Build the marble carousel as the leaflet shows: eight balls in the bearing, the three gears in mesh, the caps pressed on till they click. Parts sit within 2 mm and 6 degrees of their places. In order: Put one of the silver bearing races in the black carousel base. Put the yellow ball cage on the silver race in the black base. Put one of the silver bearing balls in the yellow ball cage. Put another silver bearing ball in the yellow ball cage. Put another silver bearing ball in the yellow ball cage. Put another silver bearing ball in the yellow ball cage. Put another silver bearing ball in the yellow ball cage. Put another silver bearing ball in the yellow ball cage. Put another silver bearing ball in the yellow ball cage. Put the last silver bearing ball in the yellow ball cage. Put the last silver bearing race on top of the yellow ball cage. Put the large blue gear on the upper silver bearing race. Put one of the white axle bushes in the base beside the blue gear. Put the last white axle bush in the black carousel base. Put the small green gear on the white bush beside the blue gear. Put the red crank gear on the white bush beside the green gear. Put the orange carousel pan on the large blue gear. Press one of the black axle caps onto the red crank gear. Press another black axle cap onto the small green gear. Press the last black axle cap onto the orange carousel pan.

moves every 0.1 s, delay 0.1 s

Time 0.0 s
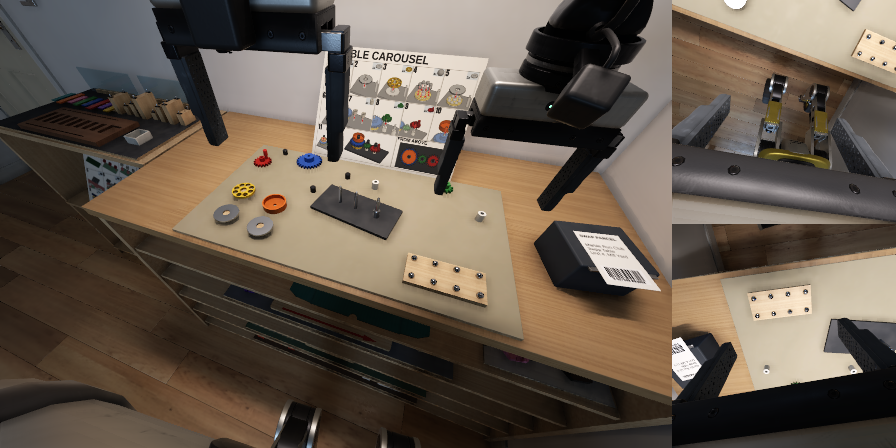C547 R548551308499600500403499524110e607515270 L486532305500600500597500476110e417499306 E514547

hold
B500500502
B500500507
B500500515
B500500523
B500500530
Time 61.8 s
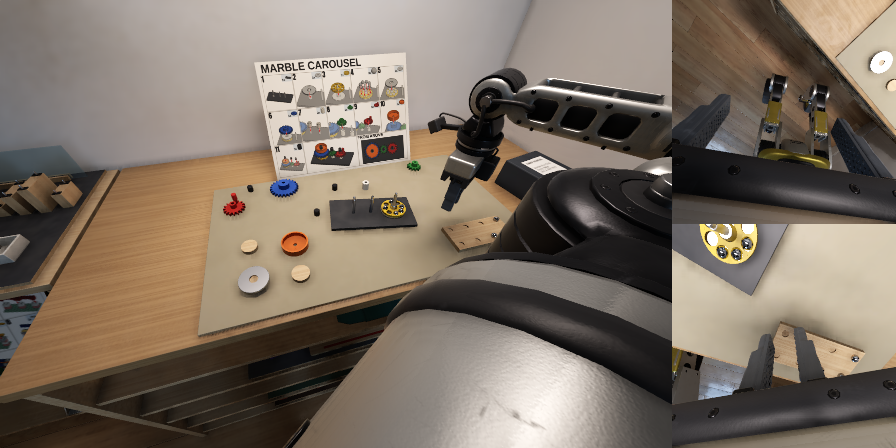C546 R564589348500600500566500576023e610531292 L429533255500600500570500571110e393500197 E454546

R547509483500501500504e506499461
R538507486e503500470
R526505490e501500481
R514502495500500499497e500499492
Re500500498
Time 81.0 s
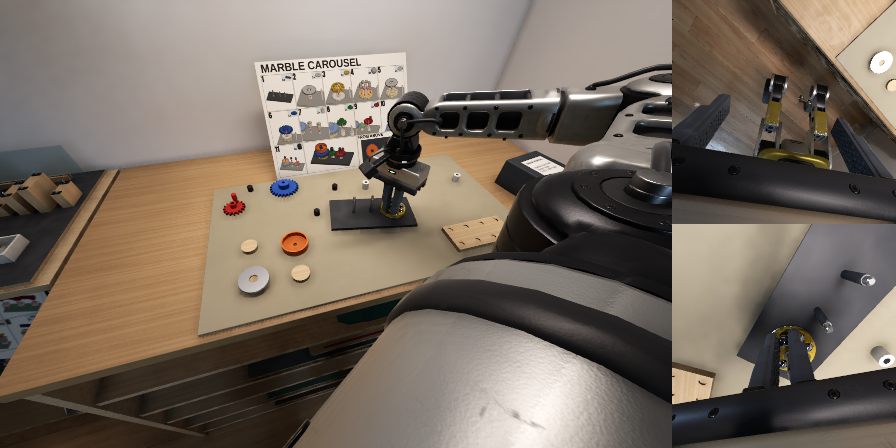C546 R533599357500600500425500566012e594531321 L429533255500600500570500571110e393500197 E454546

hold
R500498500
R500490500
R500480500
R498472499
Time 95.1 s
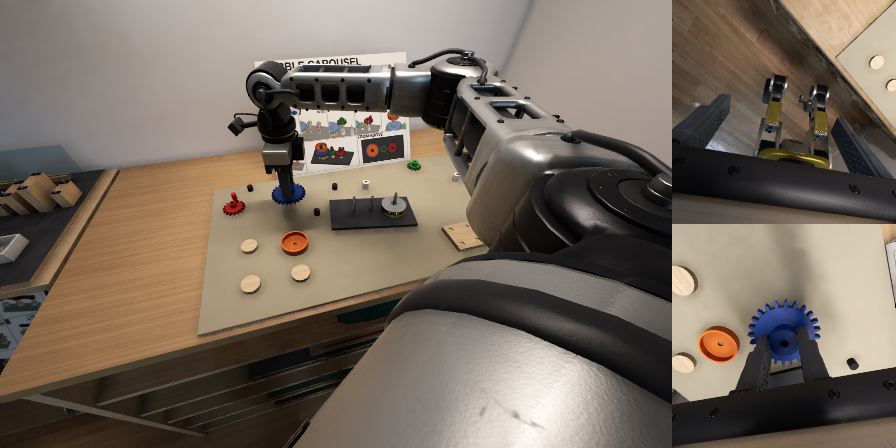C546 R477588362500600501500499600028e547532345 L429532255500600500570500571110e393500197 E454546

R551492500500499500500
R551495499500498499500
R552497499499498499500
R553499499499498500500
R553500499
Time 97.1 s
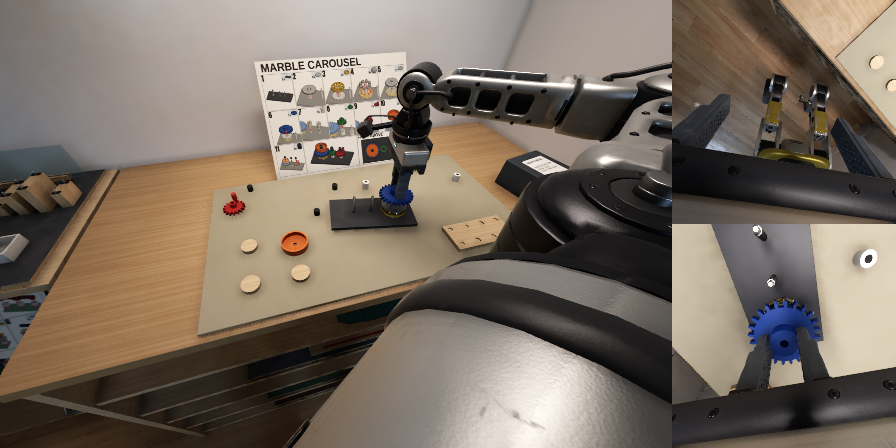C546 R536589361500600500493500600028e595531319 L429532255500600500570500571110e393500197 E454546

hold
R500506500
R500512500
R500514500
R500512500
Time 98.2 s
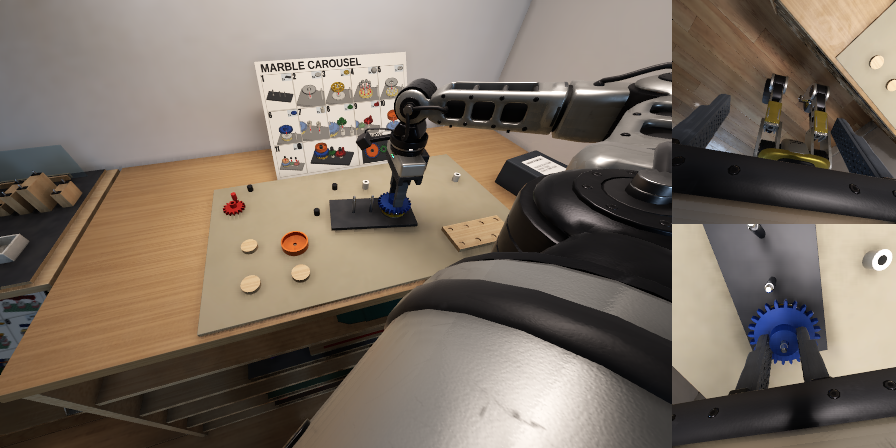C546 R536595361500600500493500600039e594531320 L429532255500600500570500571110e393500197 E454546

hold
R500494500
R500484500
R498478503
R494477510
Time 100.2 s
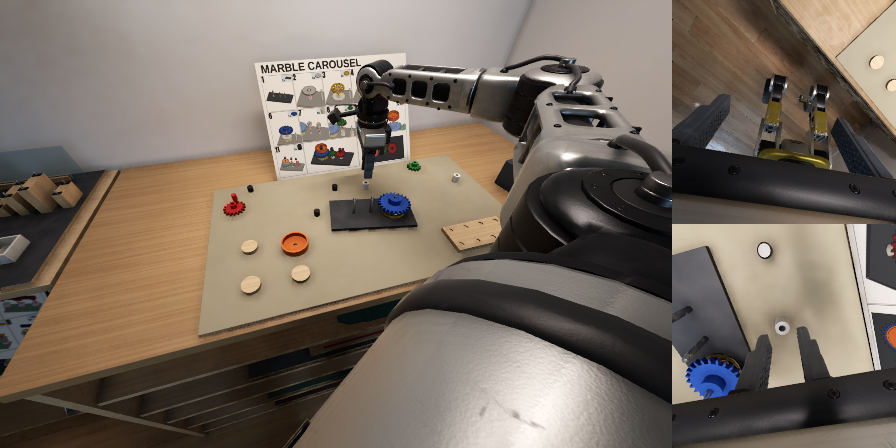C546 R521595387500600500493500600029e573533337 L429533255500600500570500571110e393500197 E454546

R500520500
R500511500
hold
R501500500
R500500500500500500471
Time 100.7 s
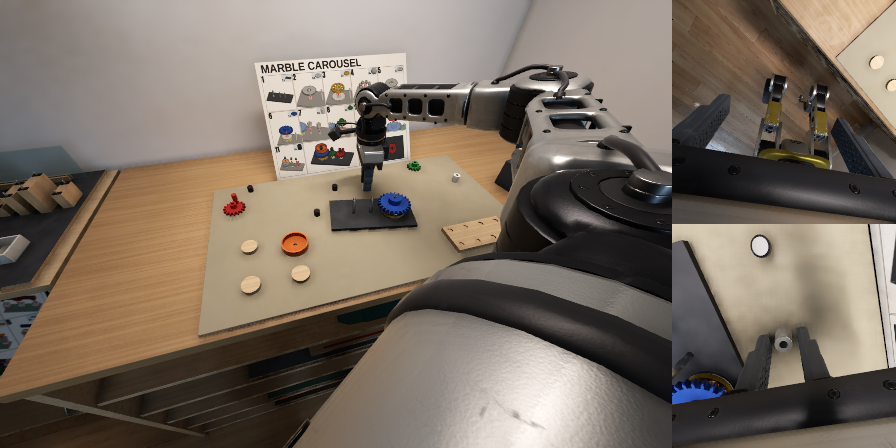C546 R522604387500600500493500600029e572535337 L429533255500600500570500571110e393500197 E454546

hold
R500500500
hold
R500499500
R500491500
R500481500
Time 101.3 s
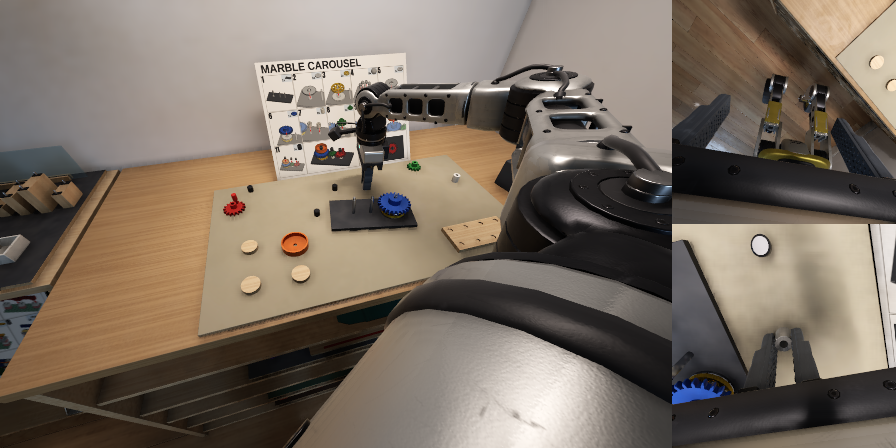C546 R522603386500600500493500600017e572535337 L429533255500600500570500571110e393500197 E454546

R500472497
R500467490
R500471477
R502479464
R502486456
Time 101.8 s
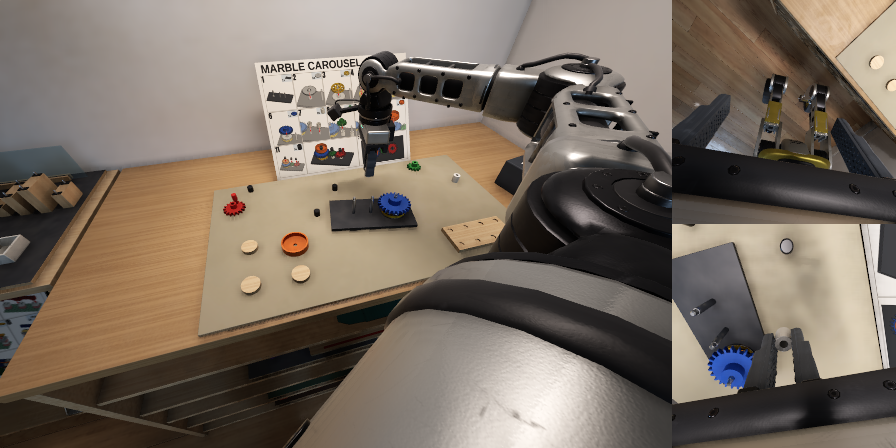C546 R522587377500600501493499600017e579532333 L429533255500600500570500571110e393500197 E454546

R501492455
R501497464
R501499475
R500500487
hold
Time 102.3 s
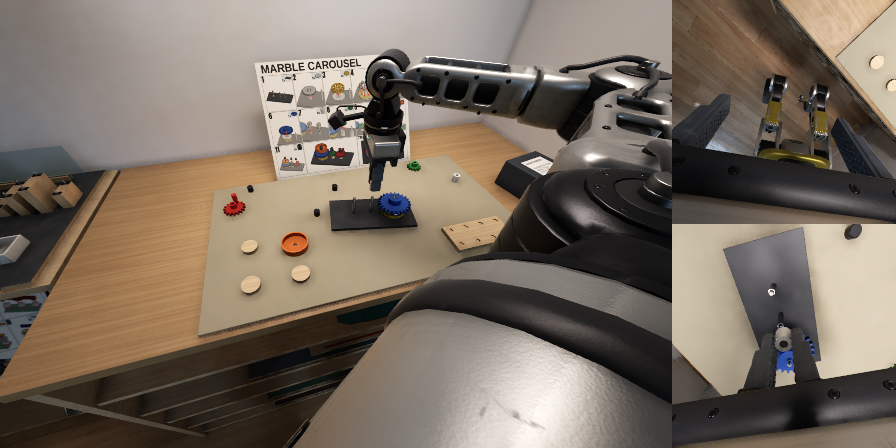C546 R522585360500600500493500600017e586531328 L429533255500600500570500571110e393500197 E454546

hold
hold
R500508500
R500515500
R500516500
R500513500
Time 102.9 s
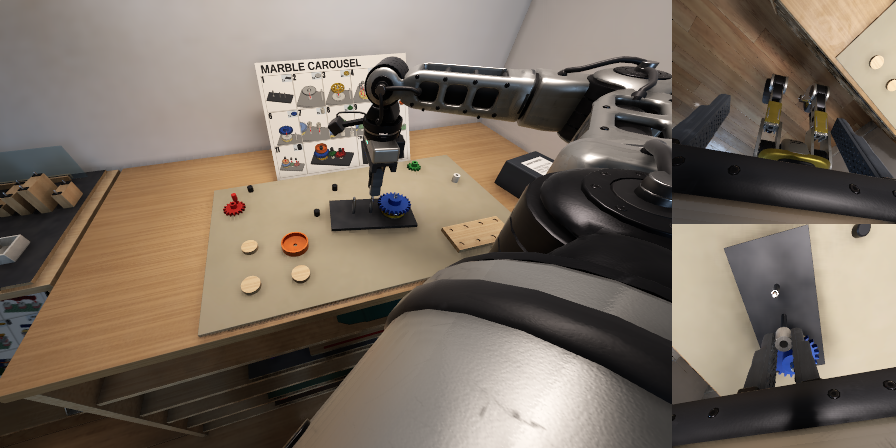C546 R522589360500600500493500600017e586531328 L429533255500600500570500571110e393500197 E454546

R500507500
hold
R500500500
hold
R500502500
R500510500
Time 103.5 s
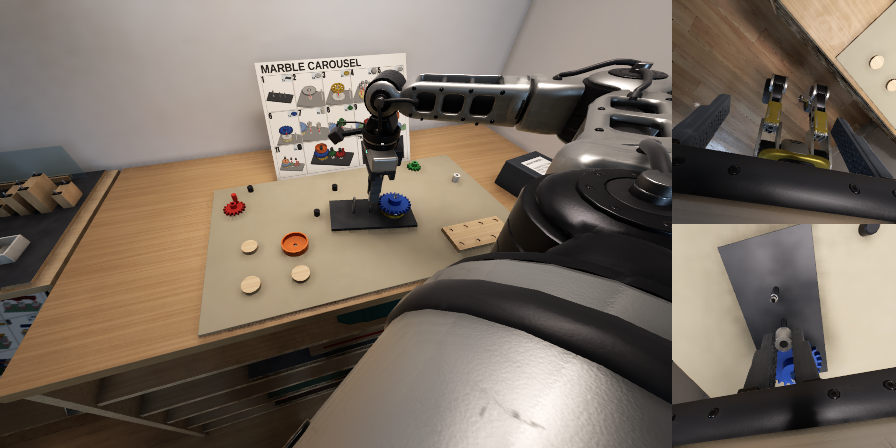C546 R522592360500600500493500600017e586532328 L429533255500600500570500571110e393500197 E454546

R500518500
R500521501
R500520501
R500512500
hold
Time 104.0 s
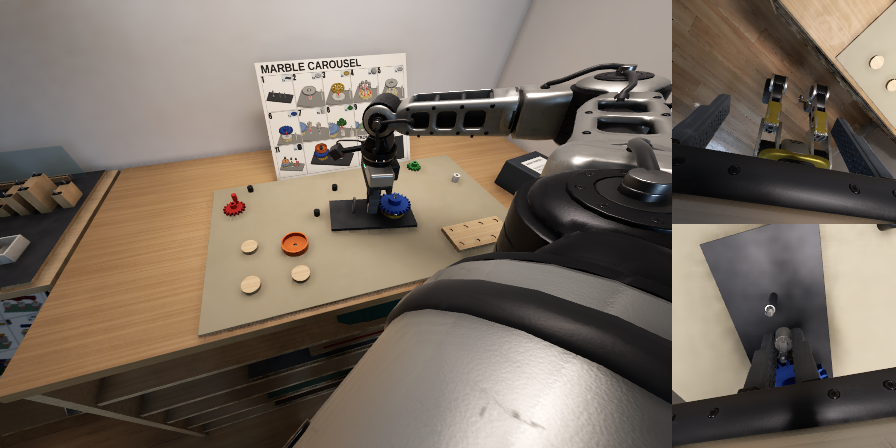C546 R522601360500600500493500600017e585532328 L429533255500600500570500571110e393500197 E454546

hold
R500501500500500500514
R500501500500500500508
hold
hold
R500494500
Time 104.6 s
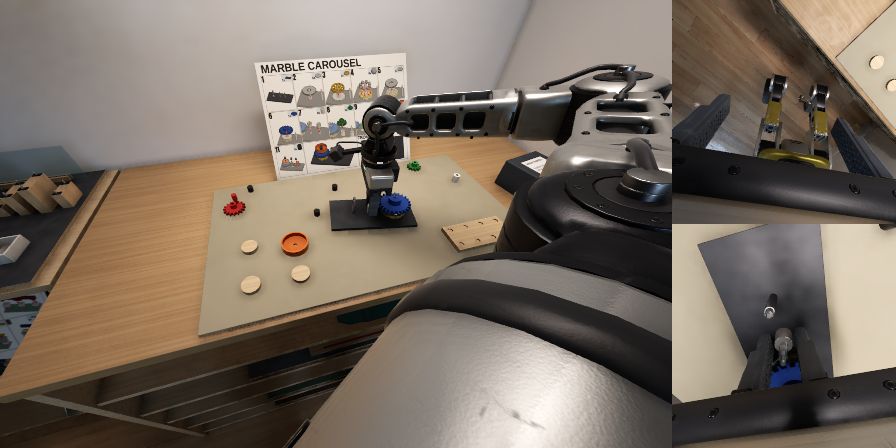C546 R522602360500600500493500600025e585533328 L429533255500600500570500571110e393500197 E454546

R500483500
R500473500
R502465501
R510469506
R522483512
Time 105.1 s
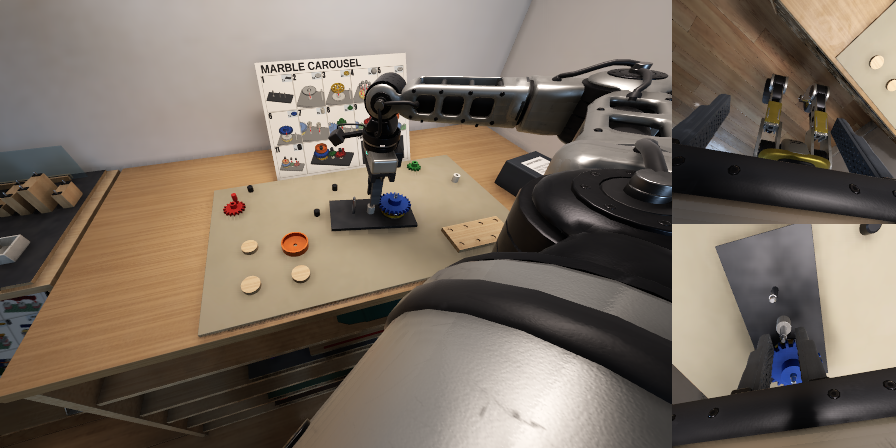C546 R523591360500600500493500600025e587532327 L429533255500600500570500571110e393500197 E454546

R534495519
R542501523e515501486
R546503525e513503486 Le500502500
R546504525e512502488
R546505525500500500504e508500492
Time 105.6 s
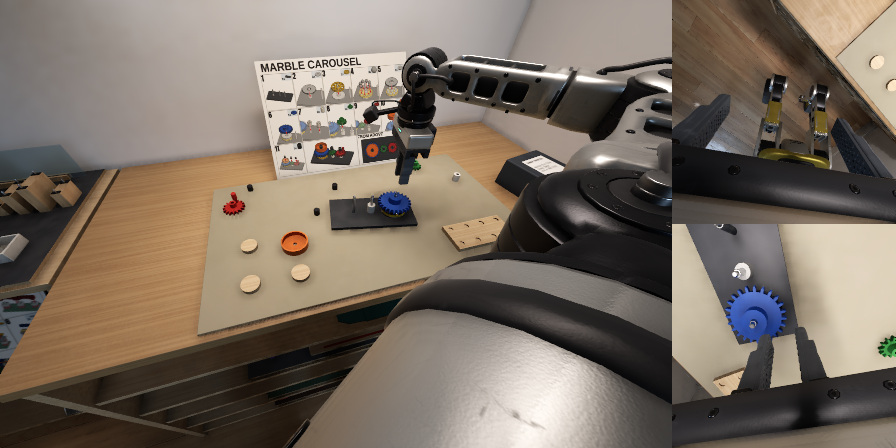C546 R542586371500600500493500600025e594531321 L429532255500600500570500571110e393500197 E454546

R546507525e505499495
R546507526e503500498
R546508526e499500501
R546508525e496500505
R545508525e493500509
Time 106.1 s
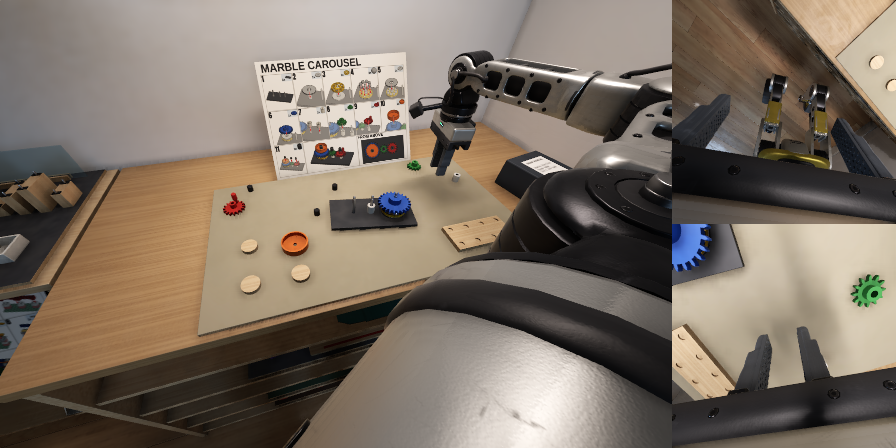C546 R568590385499600499493500600029e595531319 L429533255500600500570500571110e393500197 E454546

R539507522e490501511
R530506517
R518503511
R506501505
hold
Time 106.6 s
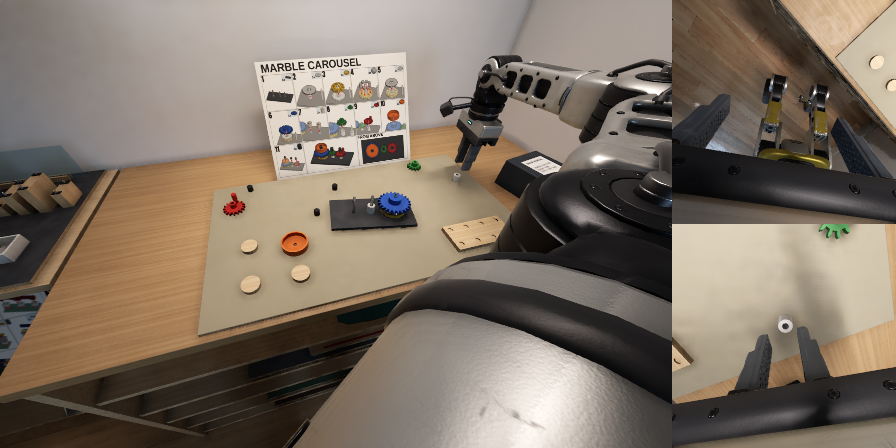C546 R587593395500600500493500600029e591531323 L429533255500600500570500571110e393500197 E454546

hold
R500500500
R500506500
R498517499
R497523499
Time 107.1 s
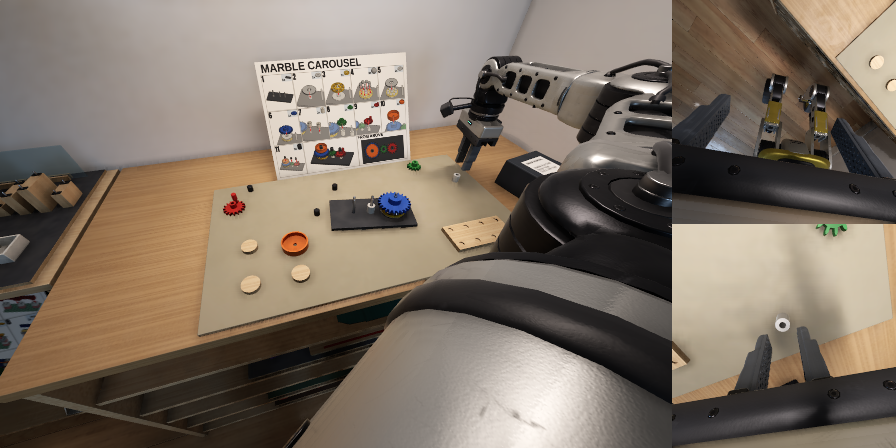C546 R587594395500600500493500600029e591531324 L429533255500600500570500571110e393500197 E454546

R498522500
R500515500
R500507500
hold
hold
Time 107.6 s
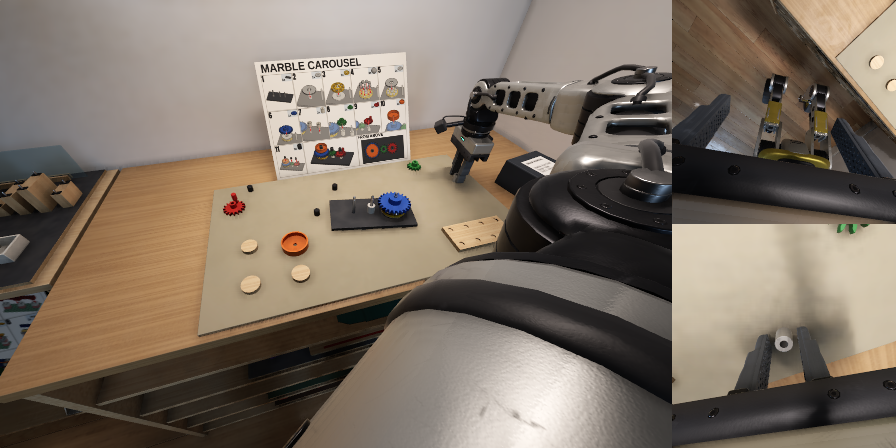C546 R586604395500600500493500600029e589532325 L429533255500600500570500571110e393500197 E454546

R500499500500500500471
hold
hold
hold
R500499500
R500490500
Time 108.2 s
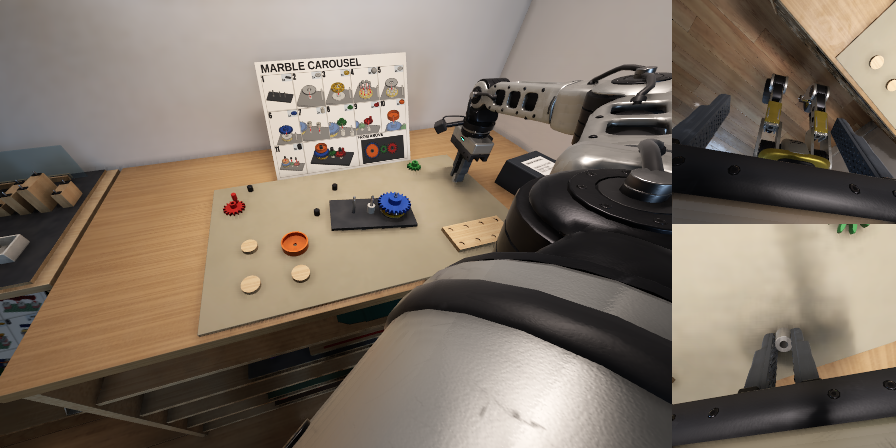C546 R586603395500600500493500600016e589532325 L429533255500600500570500571110e393500197 E454546

R498479500
R490472495
R481470490
R469478484
R457488480
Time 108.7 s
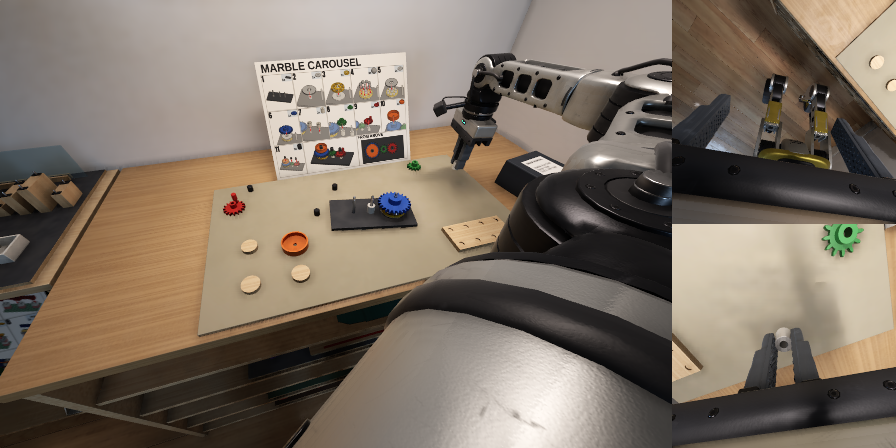C546 R580591392500600500493500600016e593531322 L429533255500600500570500571110e393500197 E454546

R453493478e505502496
R452494477e502503498 Le501497498
R452494476e499502502
R451494476
R451496477
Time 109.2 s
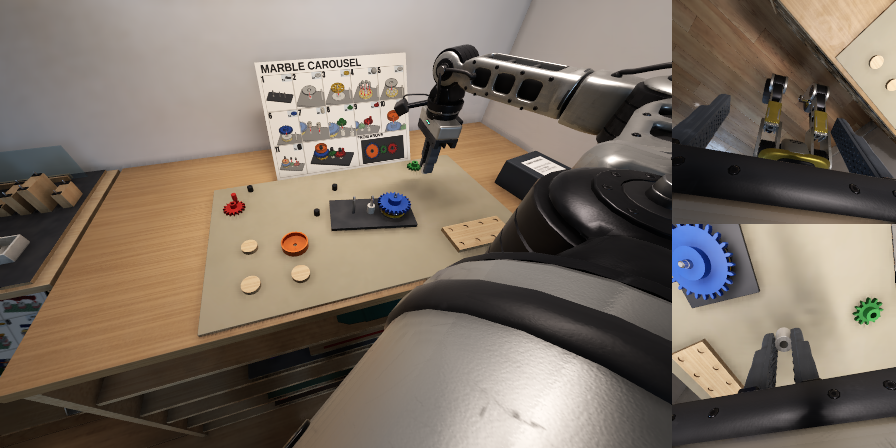C546 R554586380500600501493500600016e594531320 L429533255500600500570500571110e393499197 E454546

R451497477
R451498477
R452499476
R452499476
R453500478
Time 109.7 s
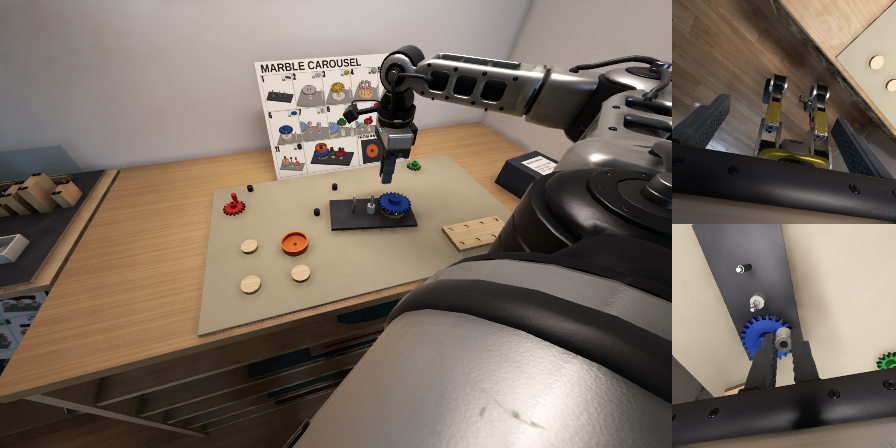C546 R527585366500600500493500600016e588531326 L429533255500600500570500571110e393499196 E454546

R462500482
R474500487
R487500494
hold
R500500500
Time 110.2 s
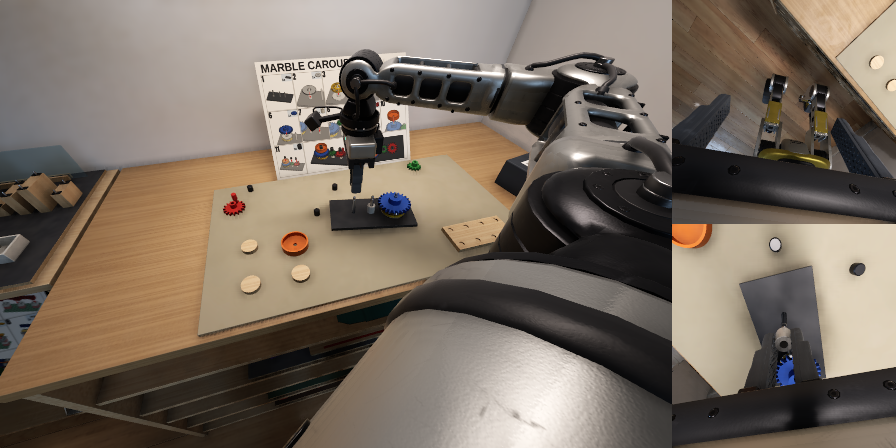C546 R512585359500600500493500600016e579532333 L429533255500600500570500571110e393499197 E454546

hold
R500501500
R500507500501500500500
R501513501
R501515500
R500513500
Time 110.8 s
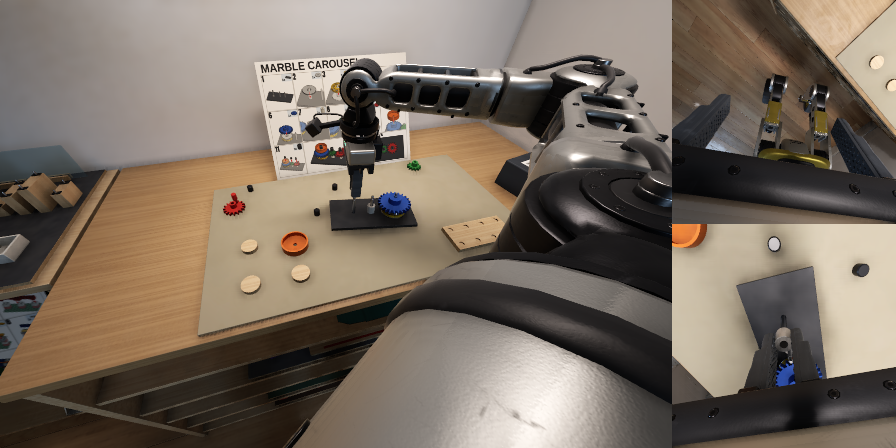C546 R512589359500600500493500600016e579532333 L429533255500600500570500571110e393499196 E454546

R500508500
hold
hold
hold
R500509500
R500519500
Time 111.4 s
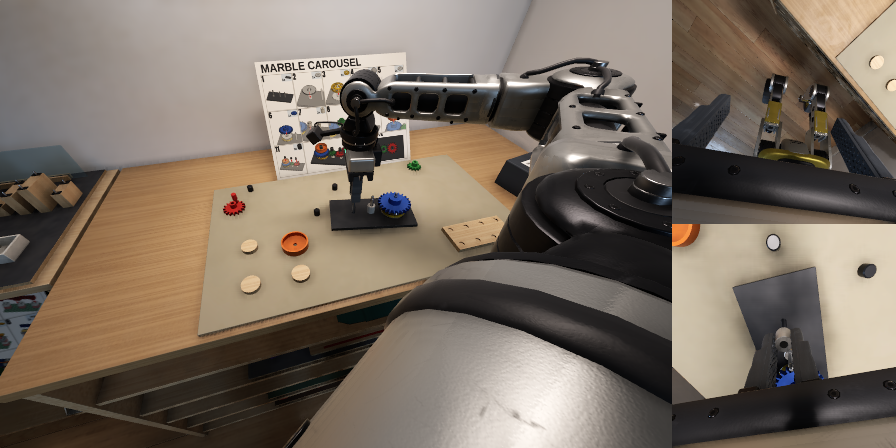C546 R512592359500600500493500600016e579533333 L429533255500600500570500571110e393499196 E454546

R500522500
R500520500e497500503
R500512500
hold
hold
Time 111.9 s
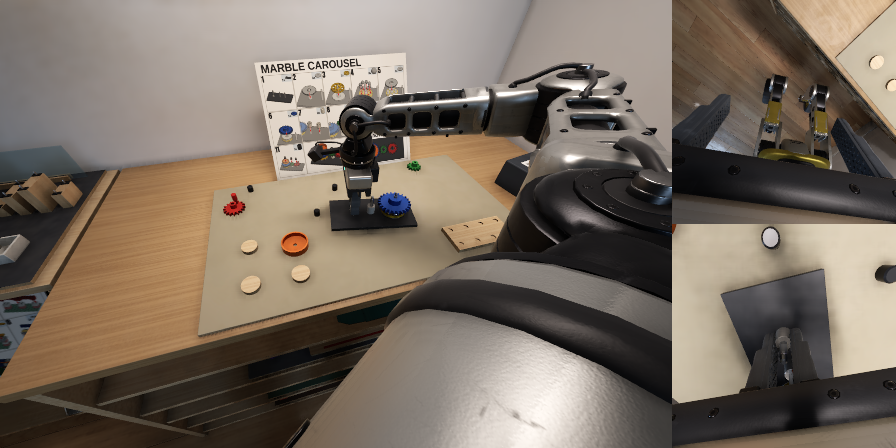C546 R512601359500600500493500600015e578533334 L429533255500600500570500571110e393499196 E454546

hold
R500501500500500500514
R500501500500500500510
hold
hold
R500494500
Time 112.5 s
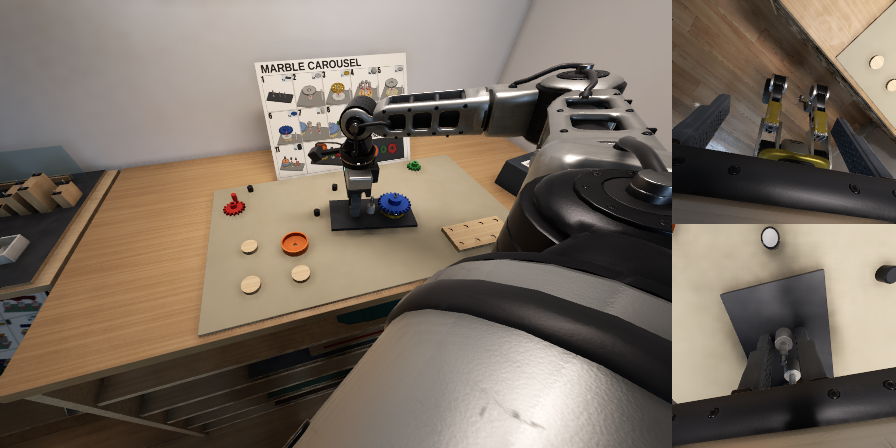C546 R512601359500600500493500600025e578533334 L429533255500600500570500571110e393499196 E454546

R500484500
R501473501
R501465502500500499500
R507469507500498497500
R517482518500494496500
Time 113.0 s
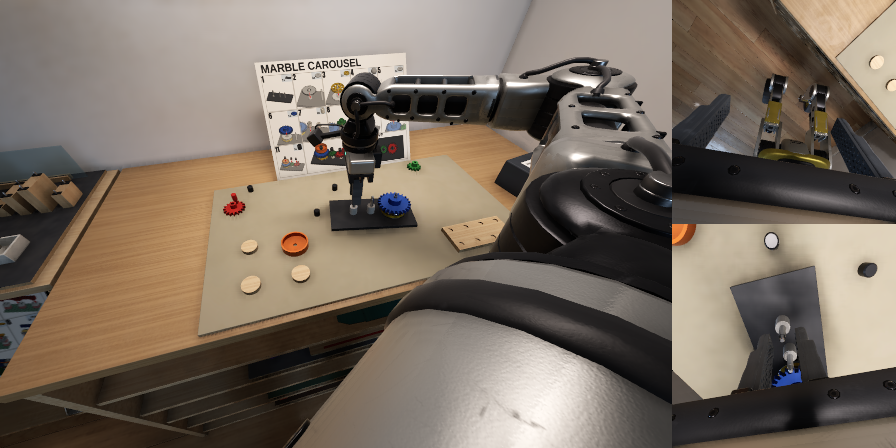C546 R512591360500600501493499600025e579532333 L429533255500600500570500571110e393499196 E454546

R527494528500492496500
R533501535500491495500
R535503538501490494500
R536504539502489494500
R536505539502489494505
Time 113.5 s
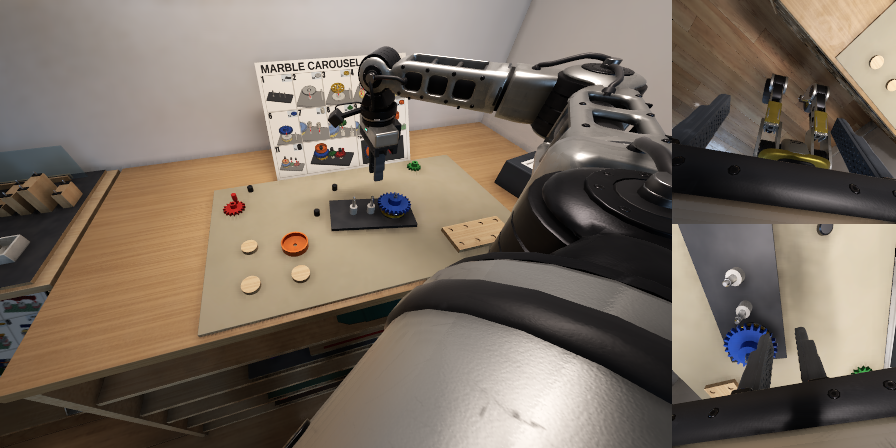C546 R527586375509600502478500598025e580532332 L429533255500600500570500571110e393499196 E454546

R536506539502489495500
R536507539502489496500
R536507539502489497500
R535508539501489499500
R534508539501489500500e487499508 Le500500499
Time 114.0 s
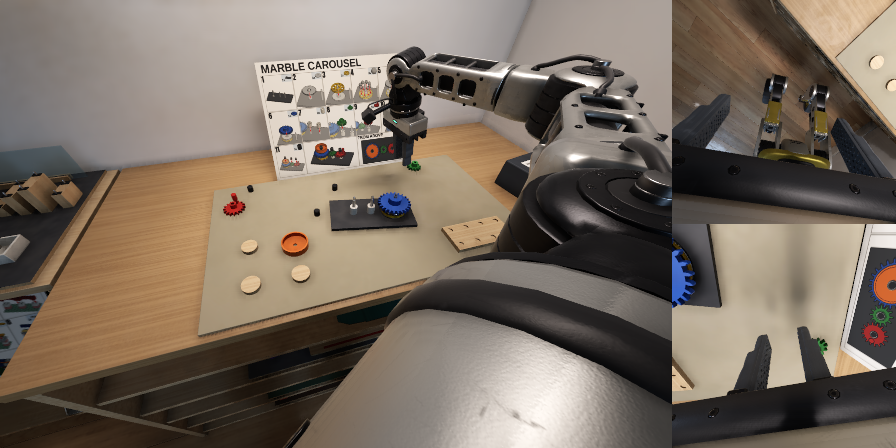C546 R547590397516599507458500591030e579532333 L429533255500600500570500571110e393499196 E454546

R530507535501490499500
R522504527501492499500
R514503516501495500500
hold
hold
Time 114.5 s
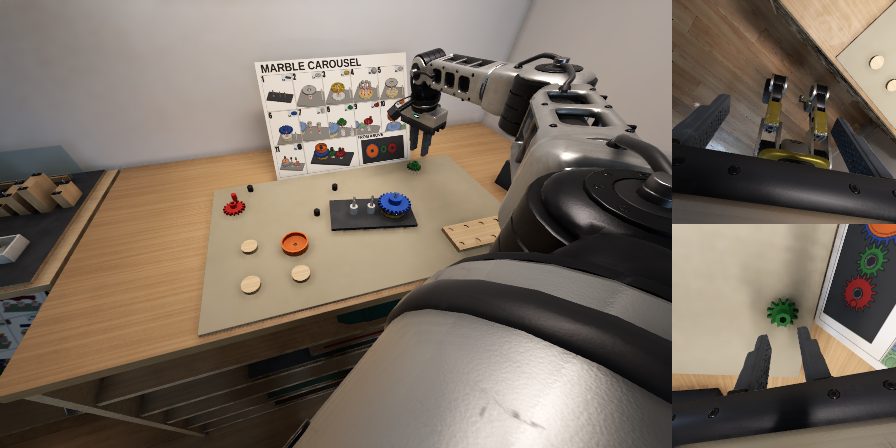C546 R562593413515598509444500583030e571533338 L429533255500600500570500571110e393499196 E454546

hold
hold
R499505500500495500500
R499510500500489500500
R498515499500486500500
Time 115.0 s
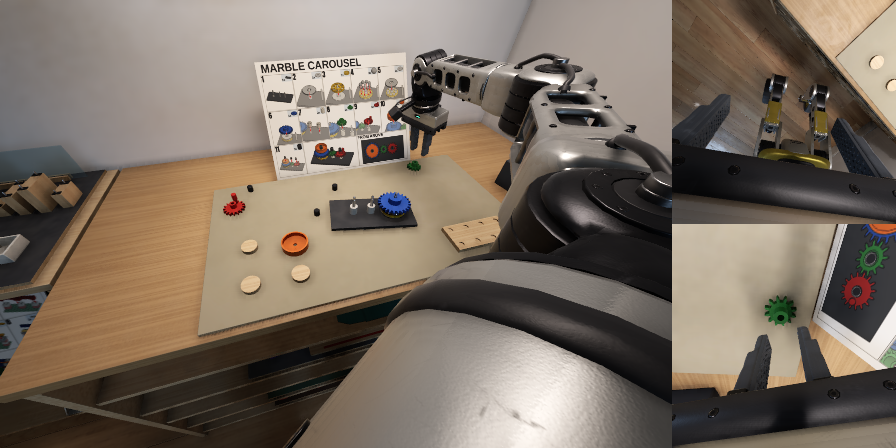C546 R561594413514598511442500581030e572533338 L429533255500600500570500571110e393499196 E454546

R498519498500486500500
R499518499500491500500
R500514500
R500508500
hold
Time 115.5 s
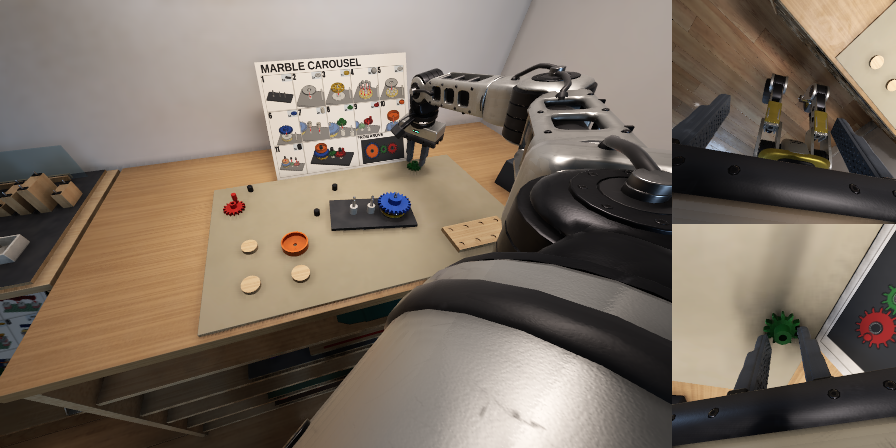C546 R561602412512598513428500569030e573535337 L429533255500600500570500571110e393499196 E454546

hold
R500499500500500500470
hold
R500500500
hold
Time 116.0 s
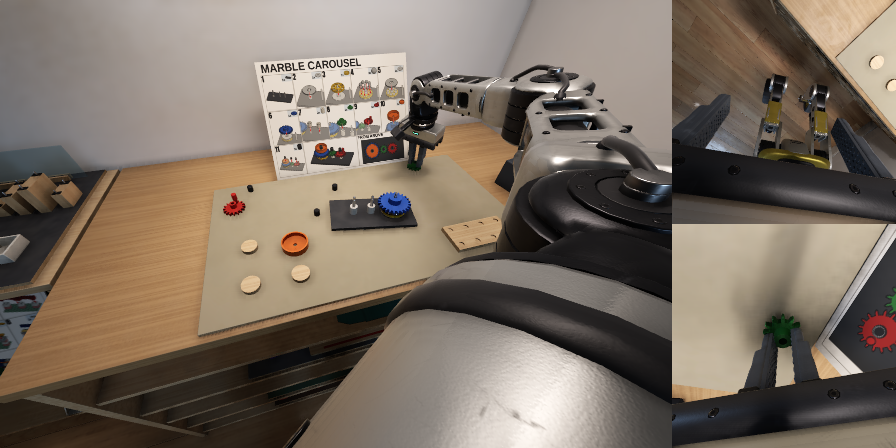C546 R561603412512598513428500569016e573535337 L429533255500600500570500571110e393499196 E454546

R500499500
R500490500
R499480499
R495473494500501500500
R490470487500504500500
R483477475500510500500
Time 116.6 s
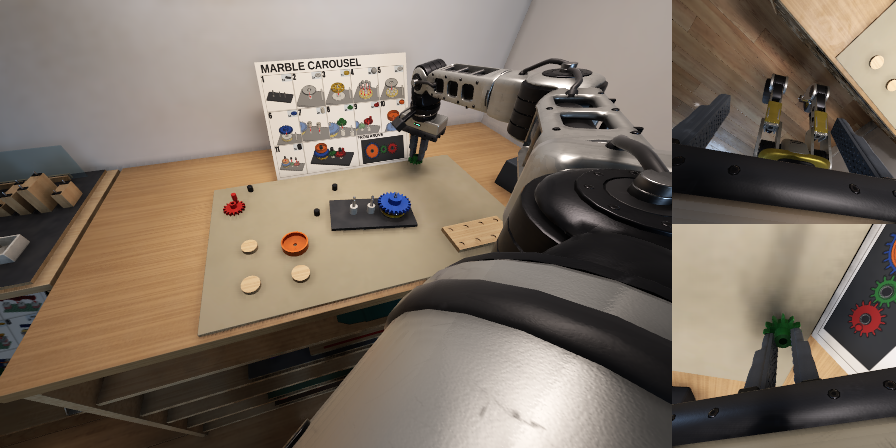C546 R559593411512598513428499570016e577532335 L429533255500600500570500571110e393499196 E454546

R476486466500515500500
R472491461499517500500
R471493459499518500500
R470494459499518500500
R470495459499518500500
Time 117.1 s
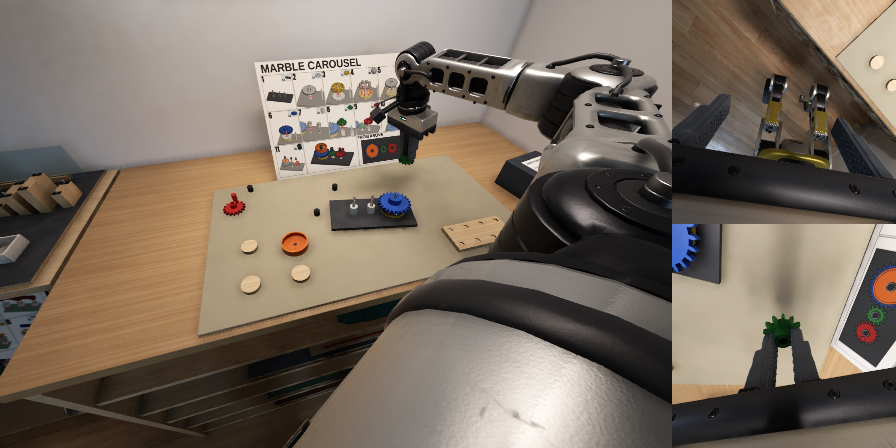C546 R547586393516598510449499586016e583531331 L429533255500600500570500571110e393499196 E454546

R469496459499518501500
R470497459500517501500
R470499458499516500500
R470500460499515500500
R476501468499513500500
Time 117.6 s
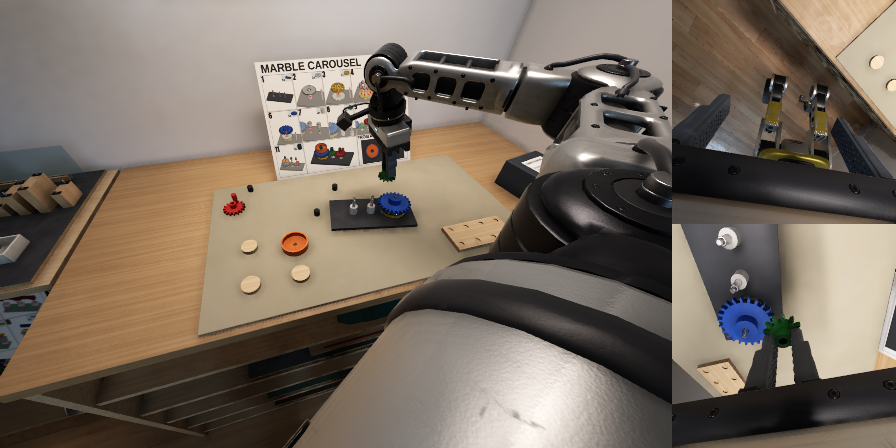C546 R531584371518598505479499598016e583531331 L429533255500600500570500571110e393499196 E454546

R484501478499509500500
R492501488499504501500
hold
hold
hold
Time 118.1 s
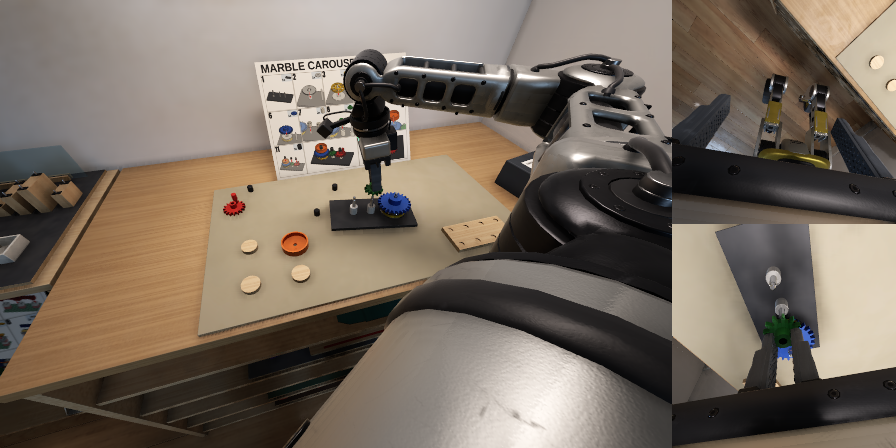C546 R523584360518598502493500600016e580532332 L429533255500600500570500571110e393499196 E454546

R500507500500501500500
R500514500500502500500
R500516500
R500513500
R500507500500500500500
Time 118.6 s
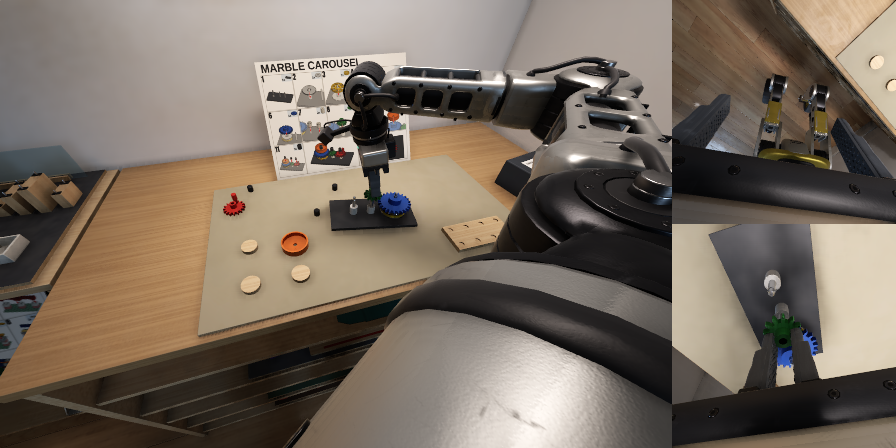C546 R523589360518598501495500600016e580532332 L429533255500600500570500571110e393499196 E454546

R500503500
hold
hold
R500504500
R500508500
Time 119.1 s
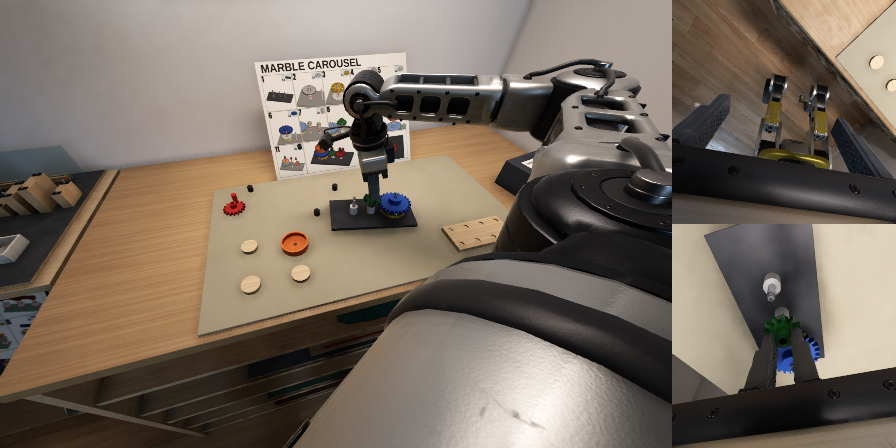C546 R523591360518598501495500600016e580533333 L429533255500600500570500571110e393499196 E454546

R500510500
R500509500
R500506500
hold
hold
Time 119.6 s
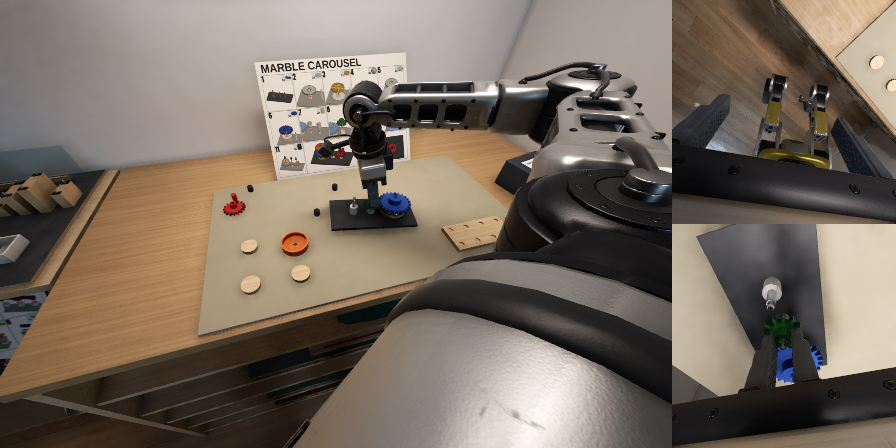C546 R523595360518598501495500600016e580533333 L429533255500600500570500571110e393499196 E454546

R500501500500500500515
R500501500500500500512
hold
hold
R500498500
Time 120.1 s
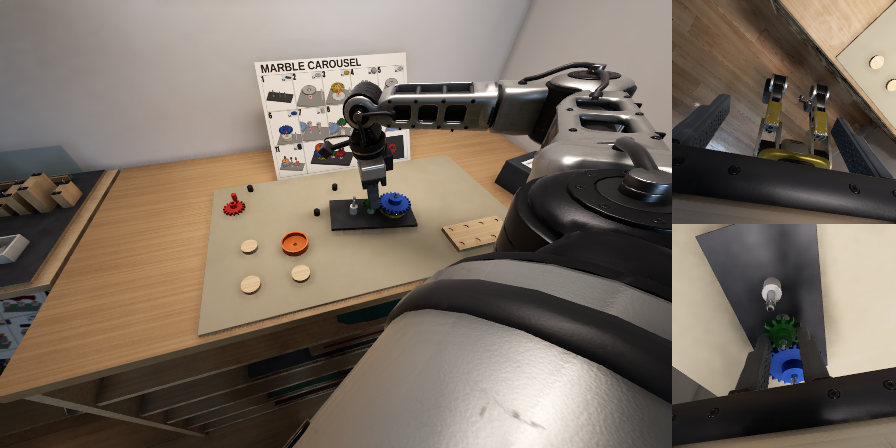C546 R523596360518598501495500600028e580533333 L429533255500600500570500571110e393499196 E454546

R500489500
R498479500500501500500
R493477501500505500500
R485480501500509501500
R473489501500517502500
